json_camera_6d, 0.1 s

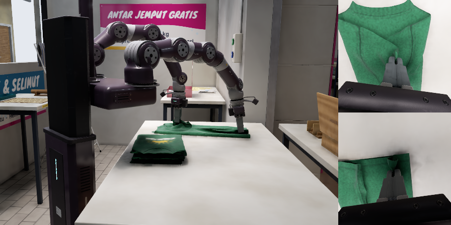R 354 85 1570, 16 97 16, -7 17 -98, 4. L 45 39 1689, -4 98 19, 40 -15 90, 4. Base. Camera 400, 1 -98 -18
{"right": {"position": [0.354, 0.085, 1.570], "rotation": [0.984, -0.148, -0.096, -0.070, 0.170, -0.983], "gripper": 0.004}, "left": {"position": [0.045, 0.039, 1.689], "rotation": [-0.915, -0.114, 0.386, 0.400, -0.155, 0.903], "gripper": 0.004}, "base": [0.000, 0.000, 0.000]}

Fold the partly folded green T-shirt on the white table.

{"right": {"position": [0.354, 0.086, 1.572], "rotation": [0.984, -0.149, -0.096, -0.070, 0.171, -0.983], "gripper": 0.006}, "left": {"position": [0.046, 0.044, 1.693], "rotation": [-0.913, -0.110, 0.394, 0.407, -0.157, 0.900], "gripper": 0.006}, "base": [0.000, 0.000, 0.000]}
